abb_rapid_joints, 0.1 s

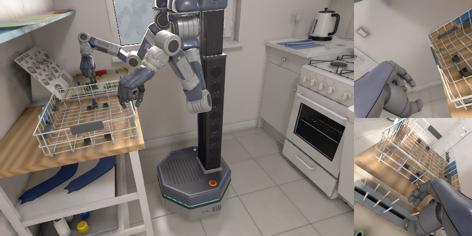R joints 15 47 -6 67 45 -114 -82, 530 -195 915, 0 0 -100, 1 100 0, 34, tips 15 22 124, 23 71 126, 6 71 125, -10 40 66, -22 39 59. L joints 91 28 -35 128 46 -102 -7, 344 421 1007, 17 0 -98, -95 -26 -17, 17, tips 15 -24 124, 15 -69 125, 6 -43 75, -10 -40 66, -21 -39 59. Torso joints 582. Base. Camera 339 1112 1328, -19 -85 -50, -97 25 -6
T_ROB_R: MoveAbsJ [15.4,47.2,-5.9,66.9,45.4,-114.0,-82.0], vmax, fine, tool0;
T_ROB_R: g_MoveTo 34.4;
T_ROB_R: Set_thumb [15.3,22.0,124.5];
T_ROB_R: Set_index [23.3,71.4,125.6];
T_ROB_R: Set_middle [6.1,71.3,125.2];
T_ROB_R: Set_ring [-9.5,39.9,66.2];
T_ROB_R: Set_little [-21.6,39.1,59.3];
T_ROB_L: MoveAbsJ [91.2,27.8,-35.5,128.1,45.5,-102.3,-7.4], vmax, fine, tool0;
T_ROB_L: g_MoveTo 17.0;
T_ROB_L: Set_thumb [15.0,-24.2,124.1];
T_ROB_L: Set_index [15.3,-69.0,125.0];
T_ROB_L: Set_middle [6.0,-43.4,74.6];
T_ROB_L: Set_ring [-10.0,-40.5,66.5];
T_ROB_L: Set_little [-21.1,-39.5,59.5];
Set_torso [582.2];
Set_base [0.0,0.0,0.0];

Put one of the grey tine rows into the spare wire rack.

T_ROB_R: MoveAbsJ [14.1,46.6,-6.0,67.8,45.4,-113.3,-80.7], vmax, fine, tool0;
T_ROB_R: g_MoveTo 34.2;
T_ROB_R: Set_thumb [15.3,21.9,124.5];
T_ROB_R: Set_index [23.4,71.3,125.6];
T_ROB_R: Set_middle [6.1,70.6,124.8];
T_ROB_R: Set_little [-21.5,39.1,59.1];
T_ROB_L: Set_thumb [14.8,-24.1,123.9];
T_ROB_L: Set_index [15.1,-69.2,125.0];
T_ROB_L: Set_middle [5.9,-44.1,75.3];
T_ROB_L: Set_ring [-10.0,-40.6,66.3];
T_ROB_L: Set_little [-20.9,-39.5,59.5];
Set_base [-0.1,-0.1,0.0];
